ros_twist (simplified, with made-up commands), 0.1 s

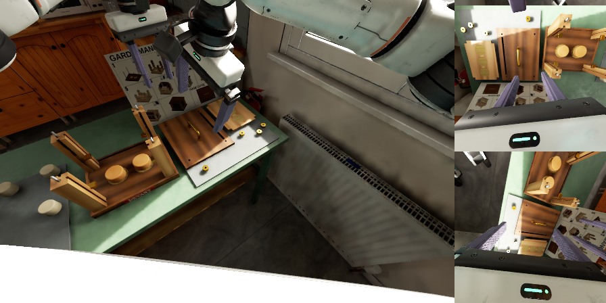R 476 108 278, 22 26 -94, 61 71 34, 128. L 615 265 266, -2 -2 -100, -76 66 0, 61. Base. Head 6 53. Camera 144 7 544, 60 6 -80, 10 -99 0

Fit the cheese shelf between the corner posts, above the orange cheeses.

right_twist: {linear: {x: 0.000, y: 0.000, z: 0.000}, angular: {x: 0.00, y: 0.00, z: 0.00}}
right_gripper: {position: 0.128}
left_twist: {linear: {x: 0.000, y: 0.000, z: 0.000}, angular: {x: 0.00, y: 0.00, z: 0.00}}
left_gripper: {position: 0.061}
cmd_vel: {linear: {x: 0.000, y: 0.000}, angular: {z: -0.37}}
head: {pan: 0.00, tilt: 0.00}
